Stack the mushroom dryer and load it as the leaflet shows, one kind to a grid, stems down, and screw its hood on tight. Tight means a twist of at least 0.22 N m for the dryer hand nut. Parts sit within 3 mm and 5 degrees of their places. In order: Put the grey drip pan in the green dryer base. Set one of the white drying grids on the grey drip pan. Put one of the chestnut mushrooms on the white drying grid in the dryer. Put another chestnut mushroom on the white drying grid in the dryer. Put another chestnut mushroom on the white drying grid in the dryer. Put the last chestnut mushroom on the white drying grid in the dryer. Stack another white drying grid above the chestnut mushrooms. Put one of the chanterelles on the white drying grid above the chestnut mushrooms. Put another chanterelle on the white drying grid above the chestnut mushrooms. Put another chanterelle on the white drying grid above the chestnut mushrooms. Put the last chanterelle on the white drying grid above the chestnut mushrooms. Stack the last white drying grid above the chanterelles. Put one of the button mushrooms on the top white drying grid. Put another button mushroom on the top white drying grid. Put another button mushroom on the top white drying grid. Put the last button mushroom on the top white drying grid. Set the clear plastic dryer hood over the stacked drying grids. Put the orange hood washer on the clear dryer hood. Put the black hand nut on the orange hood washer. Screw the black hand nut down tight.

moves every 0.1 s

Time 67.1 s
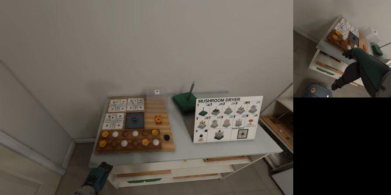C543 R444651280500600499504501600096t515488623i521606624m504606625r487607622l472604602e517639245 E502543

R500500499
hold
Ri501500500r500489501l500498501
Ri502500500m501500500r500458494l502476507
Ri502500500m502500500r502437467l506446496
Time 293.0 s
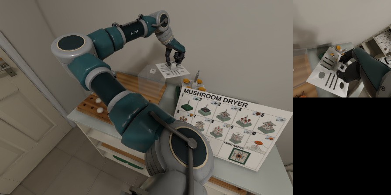C545 R533576393501600498597499525023t515527624i524565625m506566625r490542556l478542551e450536329 E432545

R547489468499516500500
R546490467500515499500
R546492468500514499500e523497518
R546493468499512499500e526494518
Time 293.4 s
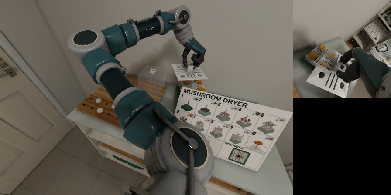C545 R552572381501600498600499503023t515527624i524565625m506566625r490542556l478542551e457535335 E432545

R545495468499509500500e526494517
R541497470500507500500e525494515
R531499477e520495511
R520500485500502499500e514497507
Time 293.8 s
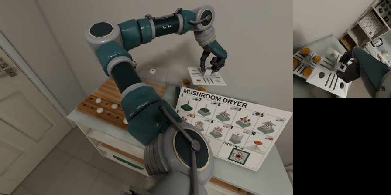C545 R568571370500600497600499493023t515527624i524565625m506566625r490542556l478542551e466532341 E432545

R509499492
hold
hold
hold
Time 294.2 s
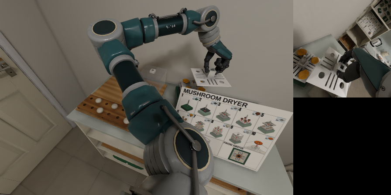C545 R570571368501600497600498492023t515527624i524565625m506566625r490542556l478542551e467531341 E432545

R501500499
hold
hold
R501500498
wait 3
R501501505
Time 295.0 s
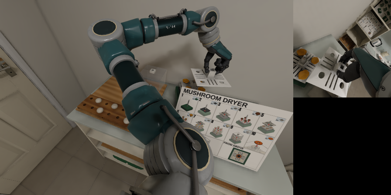C545 R570571368502600497600498492023t515527624i524565625m506566625r490542556l478542551e468531341 E432545

R501502513
R501505526500501500500
R502508536
R503509544e520511513
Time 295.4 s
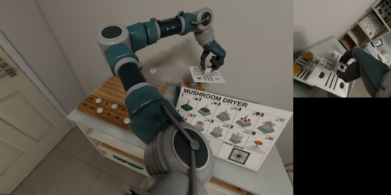C545 R571574381502600496600498492023t515527624i524565625m506566625r490542556l478542551e471535345 E432545

R503509545
R503509543501500501500
R502509537t501517495i499491498m500492497r500501499
R502508525501500500500
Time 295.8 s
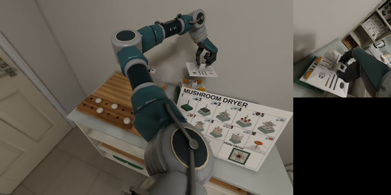C545 R571577396501600496600499491023t515527624i524565625m506566625r490542556l478542551e479539349 E432545

R501508512
R501509502
R500511499501500500500
R500512498e501504501
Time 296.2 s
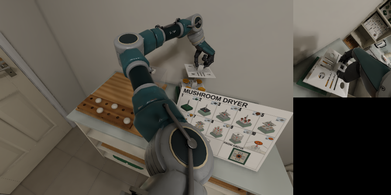C545 R572582400501600497600499491023t515527624i524565625m506566625r490543556l478542551e481542350 E432545

R500513499e503503502
R501513498
R501515498
R501521498
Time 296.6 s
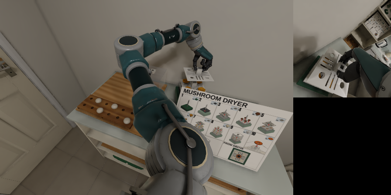C545 R572588400501600497600499491023t515527624i524565625m506566625r490543556l478542551e480543350 E432545

R500527498
R500528498
R500524499
R500516499e504506502
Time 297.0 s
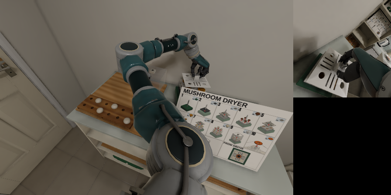C545 R572600400501600497600499491023t515527624i524565625m506566625r490543556l478542551e480548351 E432545

R500509498
R500504498
hold
hold
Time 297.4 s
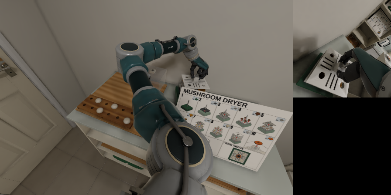C545 R571601400501600497600499491023t515528624i524565625m506566625r490543556l478542551e480549351 E432545

hold
hold
hold
R499498498
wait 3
Rt501509498i499495499m500496498
Rt499500500i500499500m500499500
Rt500499500i500501500m500501500
Rt500498500i500501500m500501500
Rt500498500i500502500m500502500
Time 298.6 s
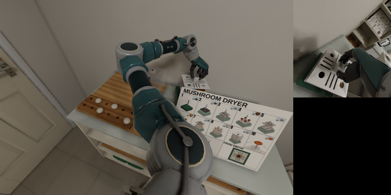C545 R571601400501600497600499491028t515526624i524568626m506568625r490543556l478542551e479549351 E432545

Rt500497500i500502500m500502500
Rt500492500i500510499m500508499r500499504l500499502
Rm500508499l501498505
Rt500494500i500506499m500506500r500498507l500499504
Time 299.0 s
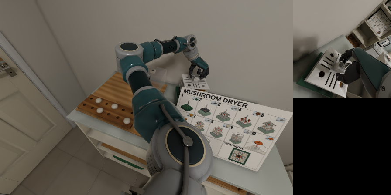C545 R571601400501600497600499491041t515519624i524576625m506575625r490542559l478540554e479549351 E432545

hold
Rr500501503l500500502
R500499498r500500502
R500496496r500500502
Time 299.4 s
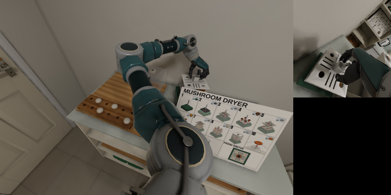C545 R571601400501600497600499491046t515517624i524577625m507577625r490541564l478540557e479549351 E432545

R500492493l500500502
R499484487r500500501
R499476480l501500501
R498474478r500499501l501500501
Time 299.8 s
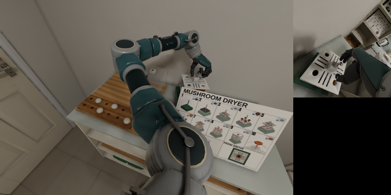C545 R571594394501600498600499491046t515517624i524577625m507577625r490541565l478540559e477546349 E432545

R499480482
R500489490l500499501e500493499
R501496495
hold
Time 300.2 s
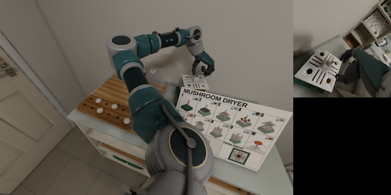C545 R571590391501600498600499491046t515517624i524577625m507577625r490540566l478539560e475542348 E432545

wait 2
Rt500499501i499501501m500499500
Rt501493502i498508502m499490497
Rt500483501i495518501m498475480
Rt500477499i493523498m499469460
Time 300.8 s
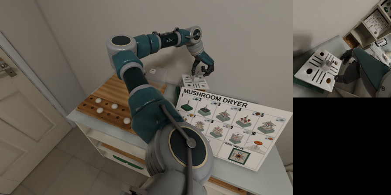C545 R570590391501600497600499491050t515512625i523583627m506570623r490540566l478539560e475542348 E432545

Rt500479498m501481461
Ri496510498m501492475
Rm501499489
Rm500499494
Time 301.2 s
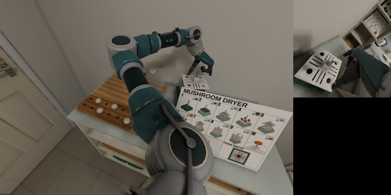C545 R570590391501600497600499491071t515488623i516605624m506544578r490540566l478539560e475542348 E432545

hold
Rm500500498
hold
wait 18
R498495497500498500500t500506502i500494502
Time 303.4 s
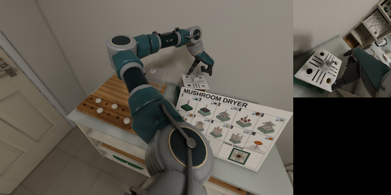C545 R570590391501600497600499491072t515488623i515605624m506544574r490540566l478539560e475542348 E432545

R495489494500494500500t500511502i500487502
R489481490500489499500t500514501i500484499
R484475487500485498500t500511499i500489496
R479474488499482498500t500508494i500491488
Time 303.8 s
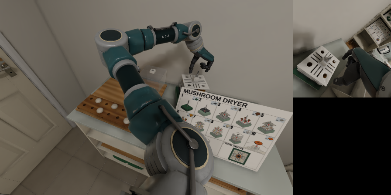C545 R566584388503600497600497505048t515503625i515588624m506544574r490540566l478539560e469537344 E432545

R476476490499481498500t500508489i500490484e478475479
R471483494499481498500t501510484i500496493e478477477
R467489497500481498500t500505491i501497494
R463497500499481498500t500504493
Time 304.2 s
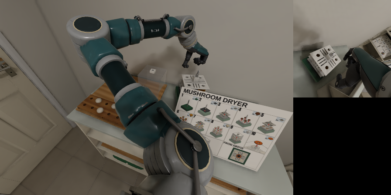C545 R553576386507600498594494534032t516514610i516579609m506544574r490540566l478539560e459528334 E432545

R460501503499481498500t499502501i500497499r500500499l501500499
R457507506499481498500t500501498i500500499r500501500l501500500
R455510507500480499500t500502499i500498499e481491475
R455513508500480499500t501506498i501495498m500500497r500501498l500501498e484491476
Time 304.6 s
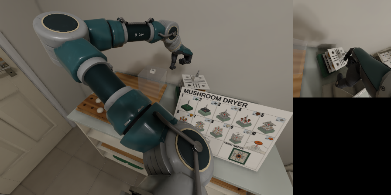C545 R535579389510599499580492559029t516517608i516576608m506544574r490540566l479539560e449525323 E432545

R454515508500481498500t501500499i500501500m500499500r500499500l500501500e486492477
R454517509499481498500t500498499m500500501r500499500l500500501e487496479
R453517509499480498500r500500501l500499501e489496481
R453518509499480498500e492496484
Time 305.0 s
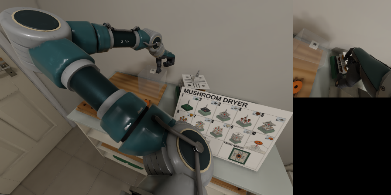C545 R516586393514599501561491579030t516516607i516578608m506544574r490540566l479539560e443522313 E432545

R453519508500481499500
R454519508500481499500
R454519508500480499500
R454520509500480498500
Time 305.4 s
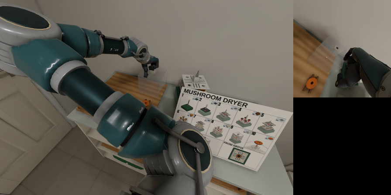C545 R497595398515599504537490592030t516516607i516578608m506544574r490540566l479539559e441520308 E432545

R454520508500481498500e500497497
R455520507500481498500
R455520507500480499500
R456521506499480499500
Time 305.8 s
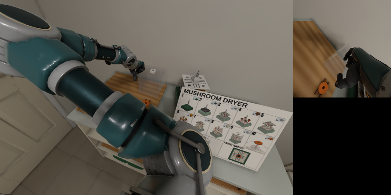C545 R478603401517598508510490599030t516516607i516578608m506544574r490540566l479539559e440519306 E432545

R456521506499481498500
R456521506500481498500
R457521505500480498500
R458521504500480499500
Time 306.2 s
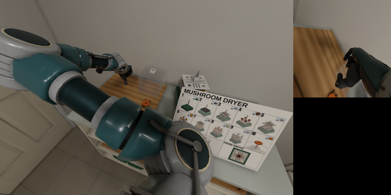C545 R461612404518598511483492598030t516516607i516578608m506544574r490540566l479539559e437527306 E432545

R459520503500480499500e493523503
R460520502500481499500
R461520501499481498500
R461521499499481498500
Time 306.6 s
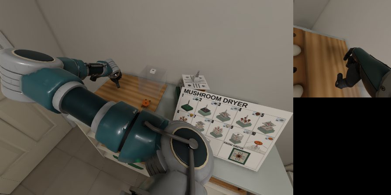C545 R444621405517598515457494590030t516516607i516578608m506544574r490540566l479539559e434536306 E432545

R462520497500480498500
R464519495500480499500e498520504
R466518493500481499500
R469517491499481499500
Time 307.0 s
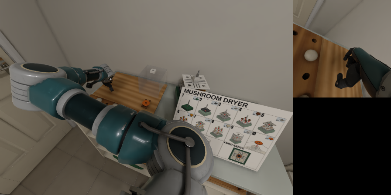C545 R429629404515597518434496575030t516516607i516578608m506544574r490540566l479539559e432544306 E432545

R470515487499481498500
R472513484500481498500
R475512480500481499500e498508497
R479509476499481499500e500498499
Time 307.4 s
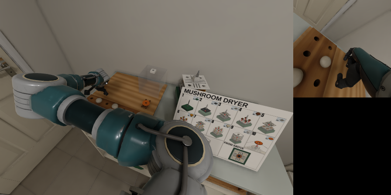C545 R418635397512597521416499554030t516516607i516578608m506544574r490540566l479539559e431549304 E432545

R483506475499483499500e502488501
R488503479500487499500e503486503
R493501485500491499500e503489504
R497500492
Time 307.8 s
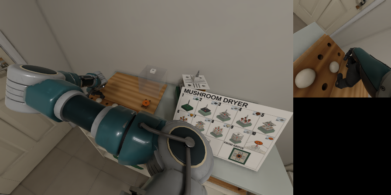C545 R413637390510597523408500539030t516516607i516578608m506544574r490540566l479539559e432544304 E432545

R499499496
hold
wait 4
R502499499
hold
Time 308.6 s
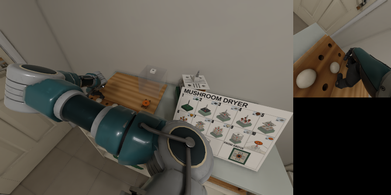C545 R413637390510597522408500539030t516516607i516578608m506544574r490540566l479539559e432544304 E432545

hold
hold
R501502498
R500506498
R500511498
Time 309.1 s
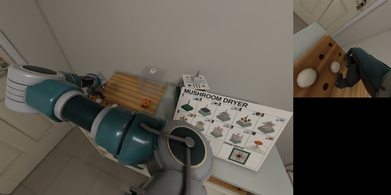C545 R413638390510597522408500539030t516516607i516578608m506544574r490540566l479539559e431545304 E432545

R500515498
R501517497
R501517497500499501500t500502500i500497500
R501513498t501505500i501495500e502510506
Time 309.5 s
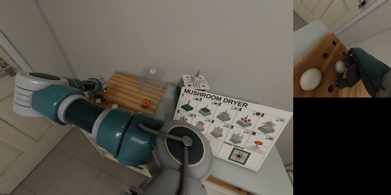C545 R413644390510597522408500539030t516516607i516578608m506544574r490540566l479539559e431550305 E432545

R500508499i501495500
R500503499t501505500i501495500
R501501498t500499500i500499500
Rt500501499i500498499m500500499r500500499
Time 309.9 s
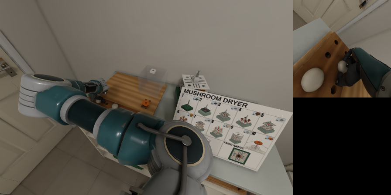C545 R413647390509597522408500539024t516519607i517573608m506544574r490540566l479539559e431551306 E432545

Rt500503498i500495498m500500497r500500497l501501498
R501497498t500506498i500494498
R501491498i501495499m500500497r500500497l501500497
R501480499i501494499m500500497r500500497l500500498
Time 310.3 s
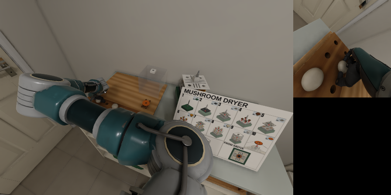C545 R413645389509597522408500539022t516521606i517572607m506544571r490540563l479539557e431550305 E432545

R501472499t500503500i500496500m500500497r500500497l500500498e501481497
R501471499t500502500m500500497r500500497l500500498e502480499
R500477498m500500497r500501498l500501498
R501487498
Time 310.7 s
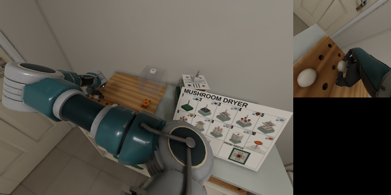C545 R413635389509597522408500539022t516521607i517572608m506544567r490541559l479540554e431543304 E432545

hold
hold
hold
R508497500i500497499m500500501
R517494500500499500500r499501501l500500501
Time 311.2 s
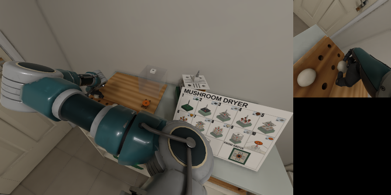C545 R413635389509597522408500538022t516521607i517572608m506544566r490541559l479541554e432542303 E432545

R531487500t500501499
R542481499500499500500m500500501r500500501e507484508
R549475497500501500500e509478508
R551473496500502500500e510477508
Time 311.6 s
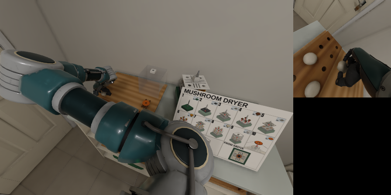C545 R429628390509597523407500538022t516521606i517572608m506544568r490541560l478541555e434536305 E432545

R552473497499505500500e511479509
R552474498499507500500e511481509
R553475500500510500500t500502500i501496499e512481509
R553476502500512500500m500500499r500500499l501500499e513483511
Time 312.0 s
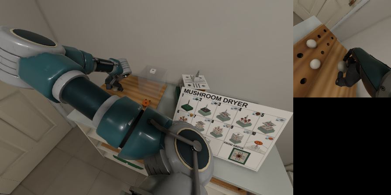C545 R447618389510597521410500544022t516521606i517572608m506544568r490541560l478541555e438527308 E432545

R553477504500513499500e514485513
R554479505499514499500t500502499i500497499e514489515
R554481506499515500500e516490517
R555483508500516500500m500500501r500500501l500500501e517491518
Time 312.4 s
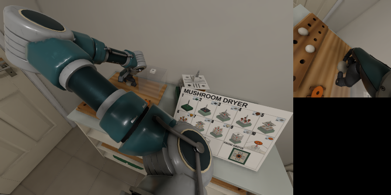C545 R472608392515597518422500563022t516521607i517572608m506544567r490541560l479541554e444521313 E432545

R555485509500517499500e518492519
R555486510500518499500e518495520
R555487511500518500500e519497522
R555488511500518500500e521499523
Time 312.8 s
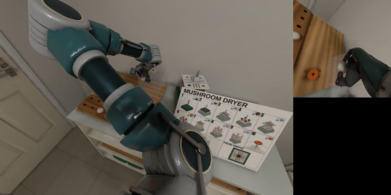C545 R494603396519597514440500580022t516521607i517572608m506544568r490541561l479541555e451518321 E432545

R556490512500518500500e522501523
R556492512500518499500e523503523
R556493512501519499500e524504524
R556494512501519499500e525505524
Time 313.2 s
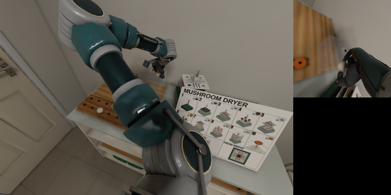C545 R517599401522597509462500593022t516521607i517572608m506544568r490541561l479541555e460518330 E432545

R556496512500518500500
R557498512500518500500
R557499511500518499500
R557500510501517499500e532513523
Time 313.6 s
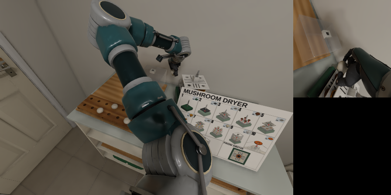C545 R540599407523597502487501599022t516521607i517572608m506544568r490541561l479541555e471522339 E432545

R555501509501515499500e535511521
R551503508500513500500
R539502506500509500500
R525501504501506499500
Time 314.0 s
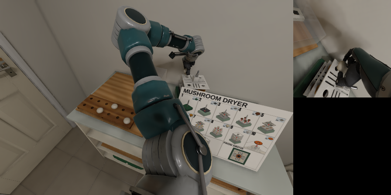C545 R560600410523597498505501600022t516521607i517572608m506544568r490541561l479541555e484525346 E432545

R511499501
hold
hold
hold
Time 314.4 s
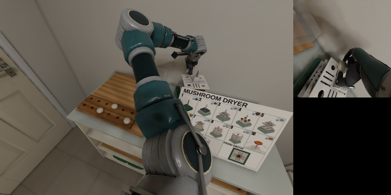C545 R563600411524597498508500600022t516521607i517572608m506544568r490541561l479541555e485526347 E432545

hold
hold
R500504499
R500508498
R499513498
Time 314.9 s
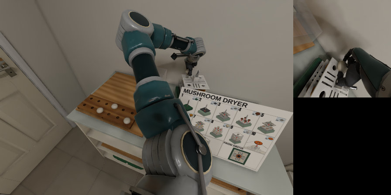C545 R563602411524597498508500600022t516521607i517572608m506544568r490541561l479541555e485527348 E432545

R499516498
R500515498
R501512498
R500509498
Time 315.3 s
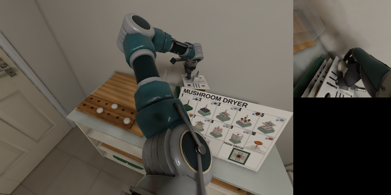C545 R562608411524597498508500600022t516521607i517572608m506544568r490541561l479541555e486529349 E432545

R500506498
R500503498
hold
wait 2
Rt500501500i501498499
